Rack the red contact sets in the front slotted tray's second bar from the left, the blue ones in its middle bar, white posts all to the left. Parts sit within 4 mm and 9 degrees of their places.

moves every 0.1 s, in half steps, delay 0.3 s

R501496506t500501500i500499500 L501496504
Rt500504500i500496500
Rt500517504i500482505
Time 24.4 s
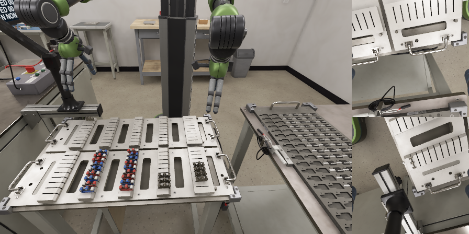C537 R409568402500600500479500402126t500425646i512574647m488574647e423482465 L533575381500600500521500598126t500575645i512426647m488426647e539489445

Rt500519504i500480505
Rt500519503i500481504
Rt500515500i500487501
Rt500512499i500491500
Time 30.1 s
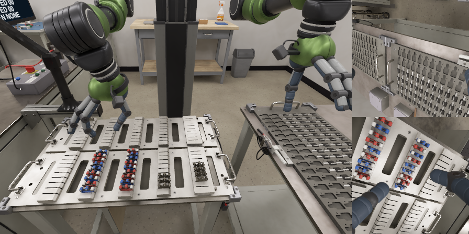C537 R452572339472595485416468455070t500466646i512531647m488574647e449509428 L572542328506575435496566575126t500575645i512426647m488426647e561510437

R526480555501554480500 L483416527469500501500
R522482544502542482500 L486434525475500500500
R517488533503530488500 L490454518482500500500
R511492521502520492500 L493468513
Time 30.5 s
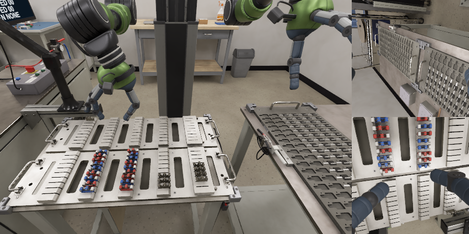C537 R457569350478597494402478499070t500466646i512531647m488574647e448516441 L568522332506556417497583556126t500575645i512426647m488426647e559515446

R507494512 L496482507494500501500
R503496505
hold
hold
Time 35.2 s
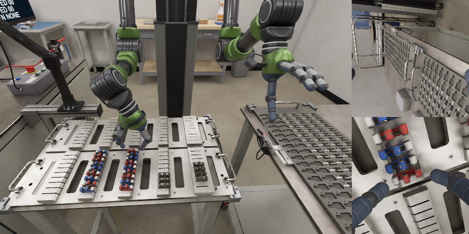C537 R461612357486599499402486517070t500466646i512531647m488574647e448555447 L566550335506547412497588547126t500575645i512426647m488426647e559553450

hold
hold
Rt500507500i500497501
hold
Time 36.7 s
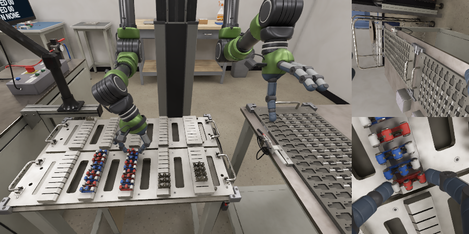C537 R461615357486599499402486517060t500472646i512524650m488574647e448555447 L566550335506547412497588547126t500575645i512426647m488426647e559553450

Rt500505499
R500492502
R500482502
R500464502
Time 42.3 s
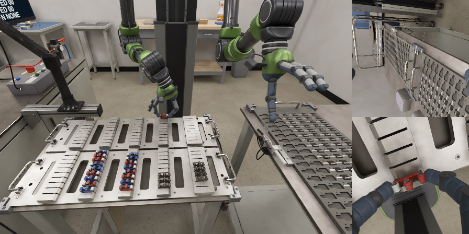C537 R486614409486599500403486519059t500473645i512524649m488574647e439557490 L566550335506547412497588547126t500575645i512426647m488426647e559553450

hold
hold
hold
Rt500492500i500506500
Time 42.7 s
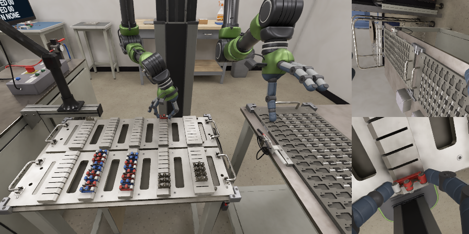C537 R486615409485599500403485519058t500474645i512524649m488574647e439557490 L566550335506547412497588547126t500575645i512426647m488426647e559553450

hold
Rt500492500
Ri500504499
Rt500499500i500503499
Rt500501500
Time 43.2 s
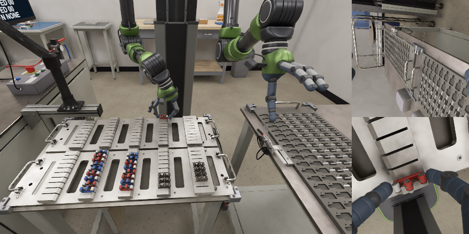C537 R486615409485599499403485519065t500469645i512527649m488574647e439557490 L566550335506547412497588547126t500575645i512426647m488426647e559553450

Ri500501499
hold
Ri500500499
Ri500500499
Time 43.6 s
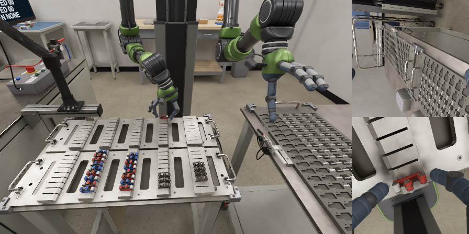C537 R486615409485599499403485519069t500466645i512531647m488574647e439557490 L566550335506547412497588547126t500575645i512426647m488426647e559553450

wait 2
R500492502
R500484502
R500466502
R498454501
R495448497497490505500
R488454491493474513500
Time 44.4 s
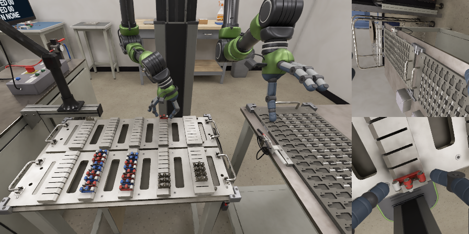C537 R486613409485599499403485519069t500466645i512531647m488574647e439557490 L566550335506547412497588547126t500575645i512426647m488426647e559553450

R476470478488446526500
R463484467485420538500
R449494453485398546500
R441498447487386548500
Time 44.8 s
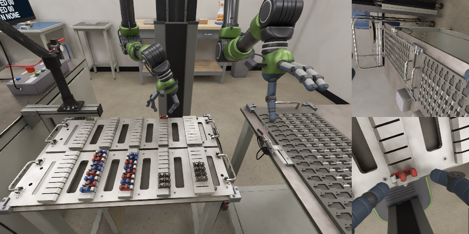C537 R484605407479598493402479506069t500466645i512531647m488574647e440558489 L566550335506547412497588547126t500575645i512426647m488426647e559553450

R436498442489386545500
R434498439495390540500
R435498437498396534500
R435498435499402529500
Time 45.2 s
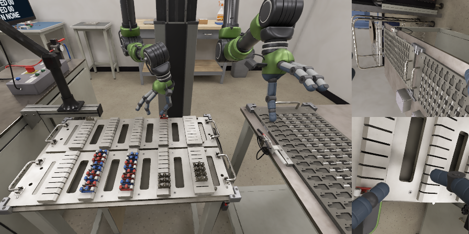C537 R474604398466588466426453452069t500466645i512531647m488574647e442558485 L566550335506547412497588547126t500575645i512426647m488426647e559553450

R433498435500406525500
R433500435503410523500
R433500435505410522500
R434498433506412520500
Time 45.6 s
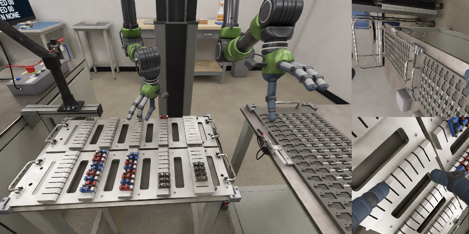C537 R463604386477582448475443422069t500466645i512531647m488574647e444559483 L566550335506547412497588547126t500575645i512426647m488426647e559553450

R434496433508410520500
R434496431511408521500
R435496429517404525500
R437496428523402526500
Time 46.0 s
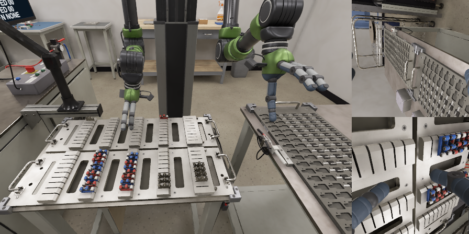C537 R452604374497583444525446420069t500466645i512531647m488574647e446559477 L566550335506547412497588547126t500575645i512426647m488426647e559553450

R439496426533402526500
R443496429539404526500
R451498437546412523500
R459502447545426519500
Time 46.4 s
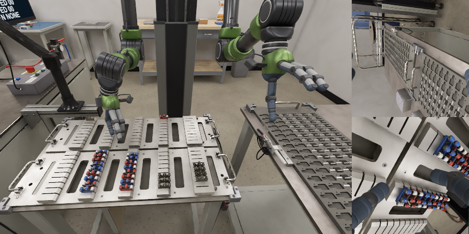C537 R443604364513589456568459439069t500466645i512531647m488574647e447558466 L566550335506547412497588547126t500575645i512426647m488426647e559553450

R472514463540446514500
R483526477529464509500
R492540490516482504500
R497548497506492501500
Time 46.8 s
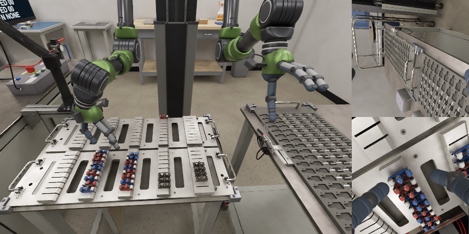C537 R434605353516598492596483476069t500466645i512531647m488574647e445552440 L566550335506547412497588547126t500575645i512426647m488426647e559553450

R500542500
R500530502
hold
R500506502
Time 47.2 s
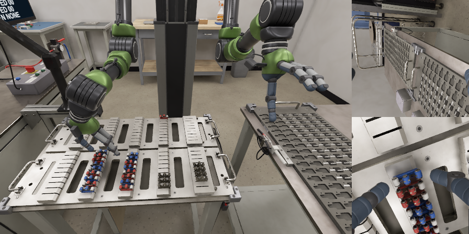C537 R432613352515599501598486483069t500466645i512531647m488574647e445550435 L566550335506547412497588547126t500575645i512426647m488426647e559553450

hold
hold
hold
Rt500507501i500494500
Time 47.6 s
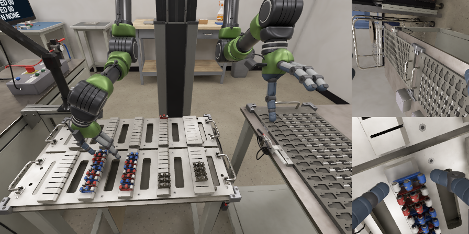C537 R432615352515599501598486483069t500466645i512531647m488574647e445550435 L566550335506547412497588547126t500575645i512426647m488426647e559553450

Rt500507500i500497501
Rt500505500i500497501
Ri500497501
hold
Ri500496501
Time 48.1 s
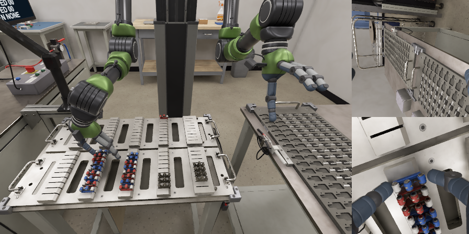C537 R432615352515599501598486483062t500472645i512528648m488574647e445550435 L566550335506547412497588547126t500575645i512426647m488426647e559553450

hold
Rt500501500
Ri500496501
Rt500502500i500496500
Ri500496500
Rt500503500
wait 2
R501490502
R501478502
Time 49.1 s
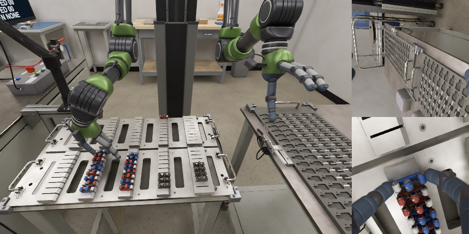C537 R432615352515599501598486483059t500473646i512525650m488574647e445550435 L566550335506547412497588547126t500575645i512426647m488426647e559553450

R500458502
R500444502500502500500
R502438509492510498500
R504442517482522496500
R510460535468542488500
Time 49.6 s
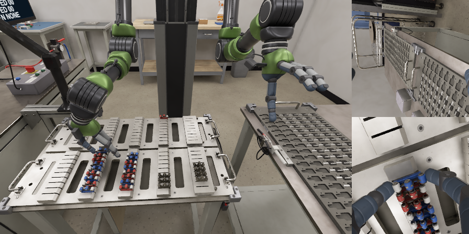C537 R432611352515599501598486483059t500473646i512525650m488574647e445550435 L566550335506547412497588547126t500575645i512426647m488426647e559553450

R513476550459564482500
R519490566454586477500
R524496573455600471500
R527500576464606469500
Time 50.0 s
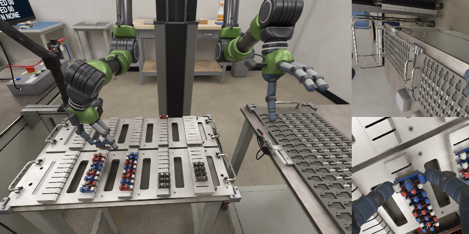C537 R434602355517598486593479470059t500473646i512525650m488574647e445554446 L566550335506547412497588547126t500575645i512426647m488426647e559553450

R529502577472606469500
R530502575481606469500
R532502575487604470500
R532500573493602470500
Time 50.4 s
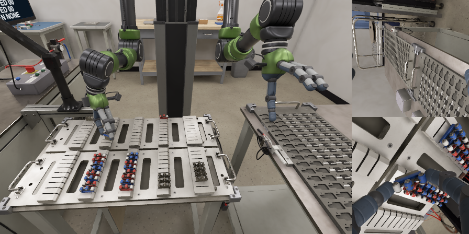C537 R438601366513587452558454432059t500473646i512525650m488574647e446559468 L566550335506547412497588547126t500575645i512426647m488426647e559553450

R534500574497600470500
R532500571501598471500
R535500570505598470500
R535500568509600469500
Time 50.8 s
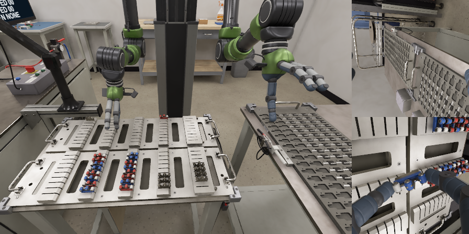C537 R443601378494582443500443418059t500473646i512525650m488574647e446559483 L566550335506547412497588547126t500575645i512426647m488426647e559553450

R535500568512604468500
R533498567517606465500
R532498565519608463500
R529498558521604462500
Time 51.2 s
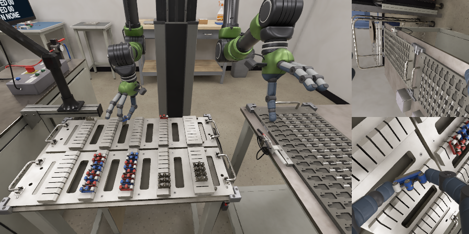C537 R449602390477586454445449434059t500473646i512525650m488574647e445558490 L566550335506547412497588547126t500575645i512426647m488426647e559553450

R527502552521596464500
R521508542520582468500
R517516533519568474500
R511526523515548481500
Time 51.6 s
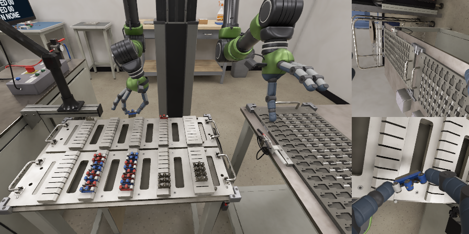C537 R455602401475595480407471478059t500473646i512525650m488574647e445557494 L566550335506547412497588547126t500575645i512426647m488426647e559553450

R507532516510532486500
R504528509504516493500
R501520504
hold
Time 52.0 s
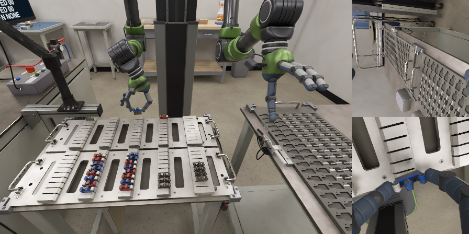C537 R458605407485599498402486513059t500473646i512525650m488574647e446556497 L566550335506547412497588547126t500575645i512426647m488426647e559553450

R500504502
hold
hold
hold
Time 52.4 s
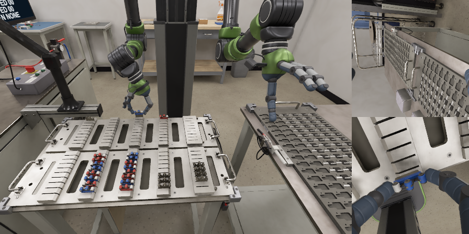C537 R458608407488599499402488518059t500473646i512525650m488574647e446556497 L566550335506547412497588547126t500575645i512426647m488426647e559553450

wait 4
R500508502
R498516500
R498516500
hold
R500502502
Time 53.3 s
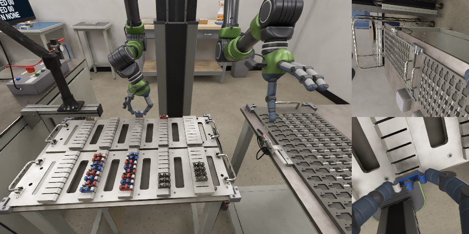C537 R458610407488599499402488518059t500473646i512525650m488574647e446556497 L566550335506547412497588547126t500575645i512426647m488426647e559553450

hold
hold
hold
hold
hold
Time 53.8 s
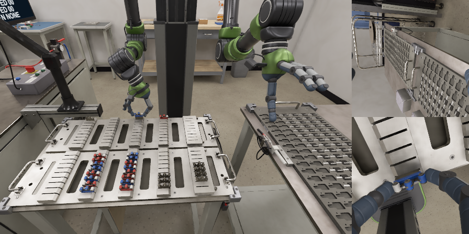C537 R458611407488599499402488518059t500473646i512525650m488574647e446556497 L566550335506547412497588547126t500575645i512426647m488426647e559553450

R500500500502500499500
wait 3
R500498502
hold
hold
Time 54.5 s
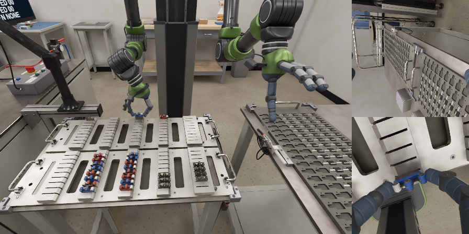C537 R458611407488599500402488517059t500473646i512525650m488574647e446556496 L566550335506547412497588547126t500575645i512426647m488426647e559553450

hold
hold
R502500500502500500500
hold
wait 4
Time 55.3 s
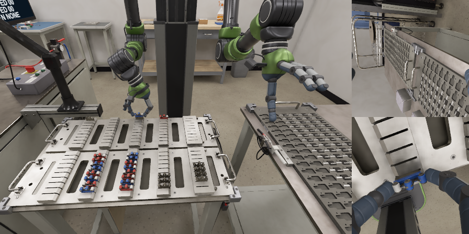C537 R458611407488599501402488517059t500473646i512525650m488574647e446557496 L566550335506547412497588547126t500575645i512426647m488426647e559553450

R500498502
hold
hold
hold
R500498502498500500500
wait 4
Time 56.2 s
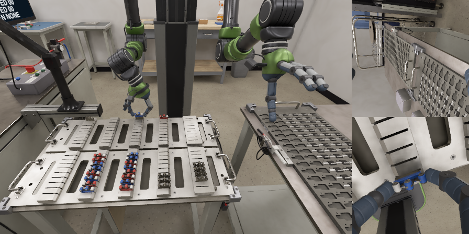C537 R458611407488599501402488517059t500473646i512525650m488574647e446556496 L566550335506547412497588547126t500575645i512426647m488426647e559553450

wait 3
R500502502
R500506502
R500506502
R500504502
hold
hold
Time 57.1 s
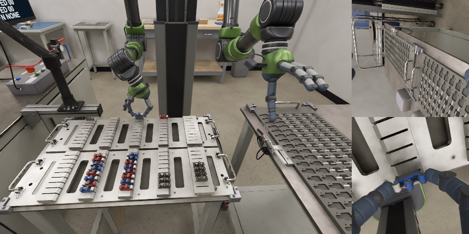C537 R458612407488599501402488518059t500473646i512525650m488574647e446556496 L566550335506547412497588547126t500575645i512426647m488426647e559553450

hold
R500504502
R500510502500500502500
R500514502499502504500
R501514502
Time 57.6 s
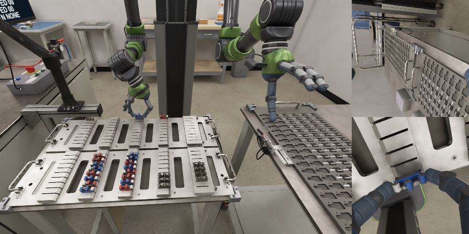C537 R458612407488599501402488518059t500473646i512525650m488574647e446556496 L566550335506547412497588547126t500575645i512426647m488426647e559553450

R501510502
R501506502500500502500
R500504502
hold
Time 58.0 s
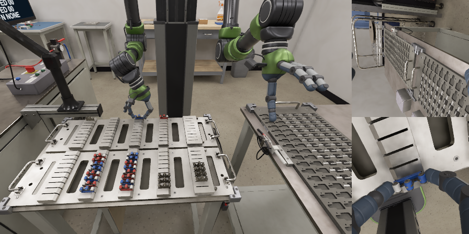C537 R458615407486599501403487518059t500473646i512525650m488574647e446556497 L566550335506547412497588547126t500575645i512426647m488426647e559553450

hold
hold
Rt500493500i500504500
Ri500506500
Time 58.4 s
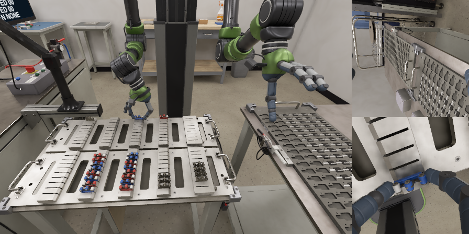C537 R458615407486599501403486518059t500473646i512524650m488574647e446556497 L566550335506547412497588547126t500575645i512426647m488426647e559553450

Rt500493500i500506500
Rt500495500i500503499
Rt500498500i500503499
Ri500503499
